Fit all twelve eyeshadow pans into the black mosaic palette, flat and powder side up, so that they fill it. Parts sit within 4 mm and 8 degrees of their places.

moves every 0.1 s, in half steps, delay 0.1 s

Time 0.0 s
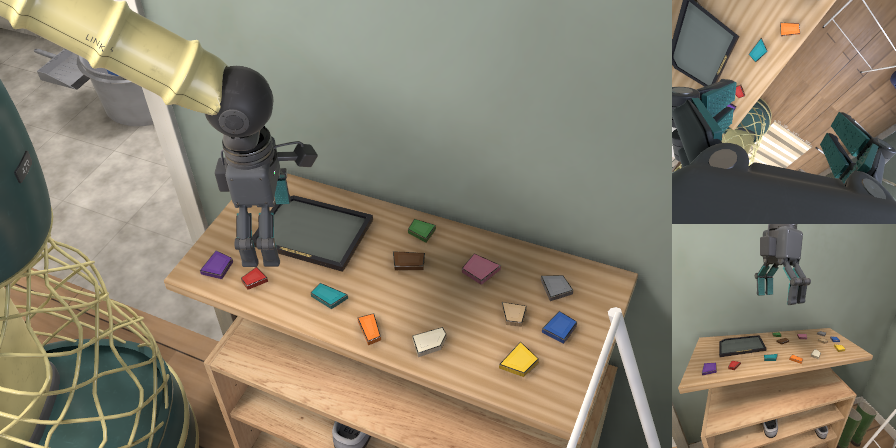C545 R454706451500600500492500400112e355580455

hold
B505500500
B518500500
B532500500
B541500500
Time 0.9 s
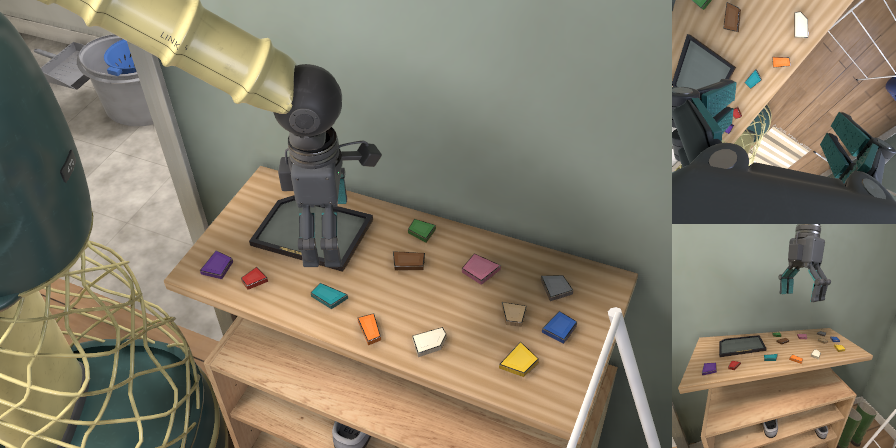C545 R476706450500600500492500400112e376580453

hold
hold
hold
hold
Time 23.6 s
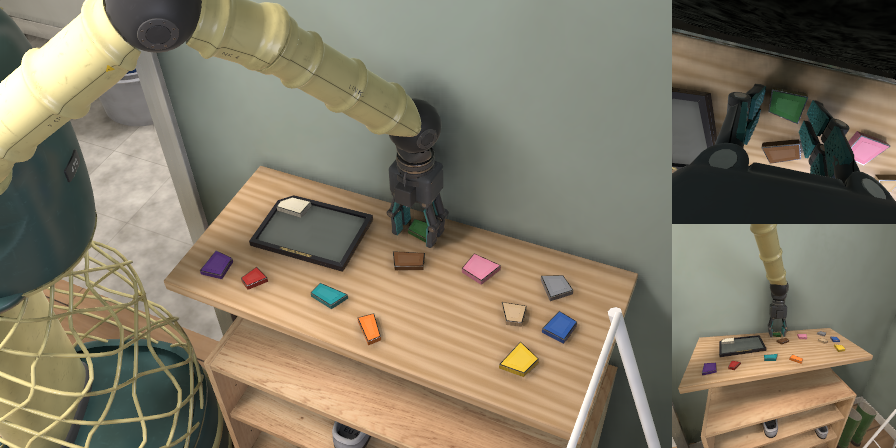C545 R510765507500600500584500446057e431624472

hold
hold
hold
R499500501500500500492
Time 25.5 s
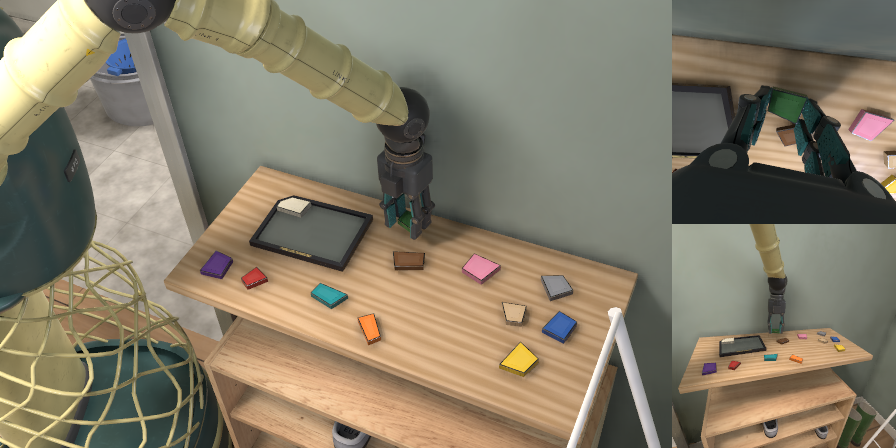C545 R504757505500600500577500436042e424615472

R466490507499534501500
R469492507499534501500
R473492506501534501500
R474494505501534501500
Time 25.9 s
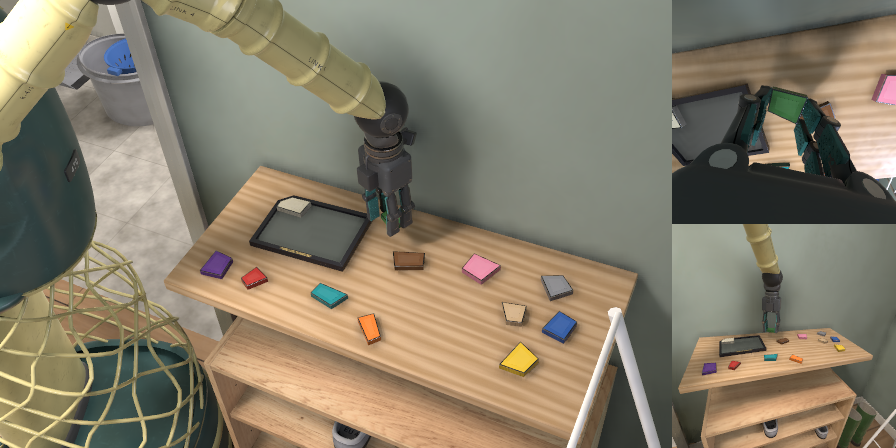C545 R497754506500600500558499418042e418609478

R476496506500534500500
R477498508500534500500
R478498509500534500500
R478500509499534501500
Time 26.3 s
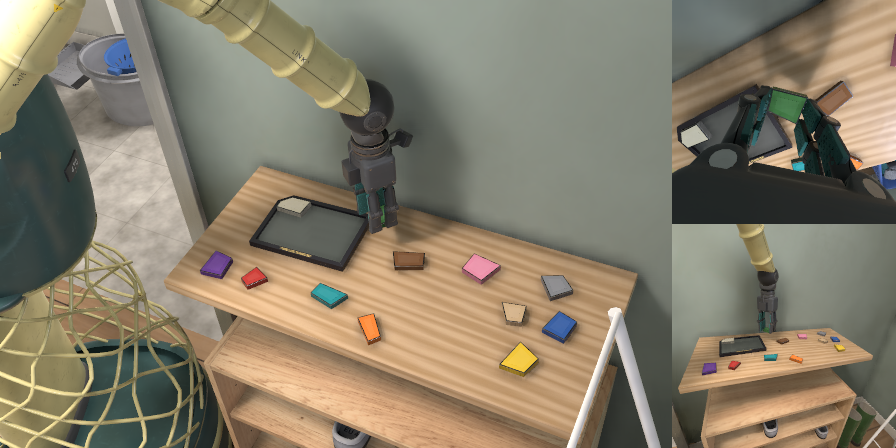C545 R491753507500600500534500406042e414606484

R481500509499534501500
R482502513500534500500
R484504515500534500500
R484504515500534500500e489498526
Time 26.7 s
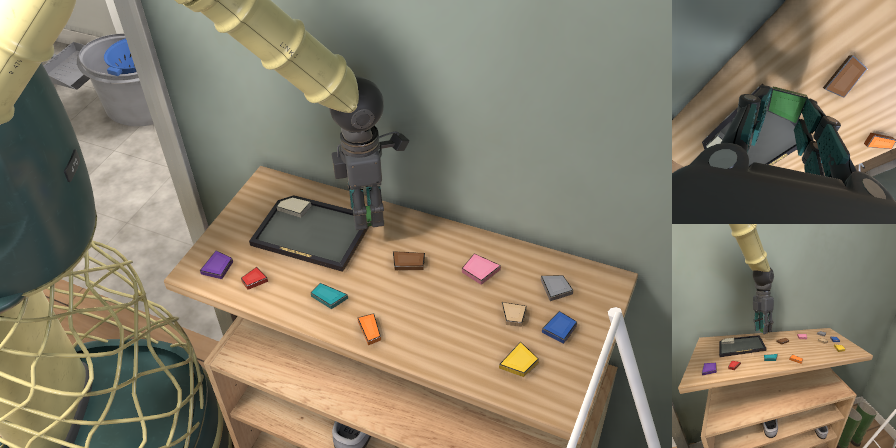C545 R487753509500600500509500400042e411604492

R485504516500534500500e494498514
R484506518500534500500e497498508
R484508518500534500500e498500504
R482510516500534500500e499500501
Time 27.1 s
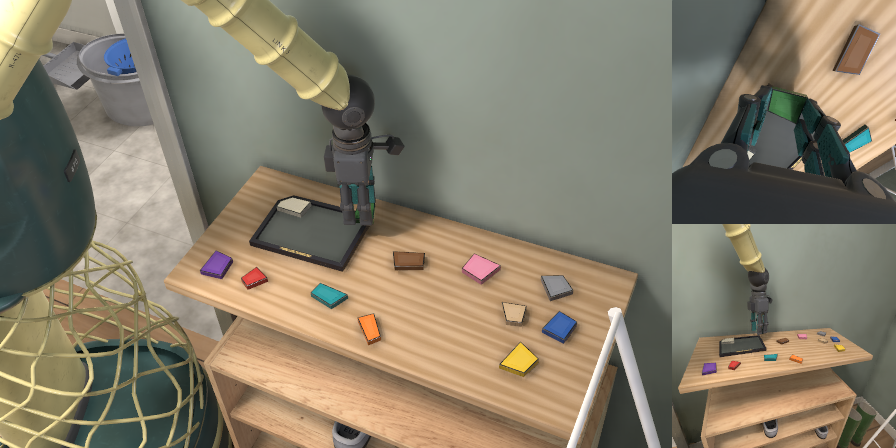C545 R484755513500600500483500401042e409604496

R482510513500532500500e500500500
R484510509500526500500e502500496
R487512507501520501500
R490514504501514501500e506504495
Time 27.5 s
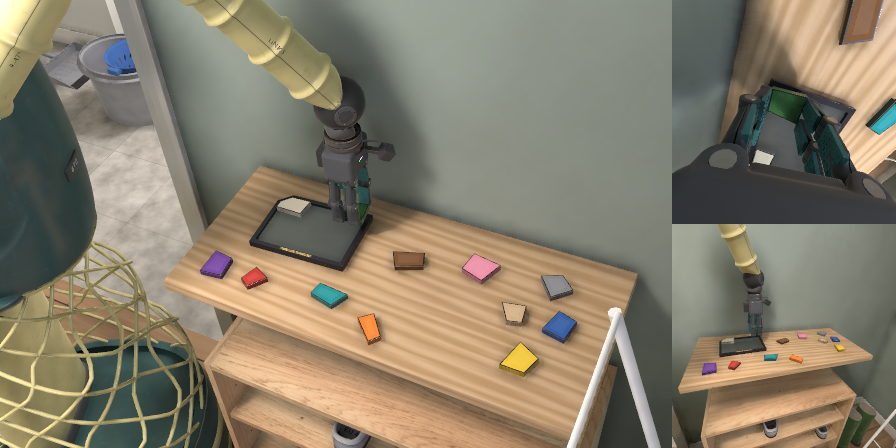C545 R480757515500600500461500408042e409604496

R494508503
hold
hold
hold
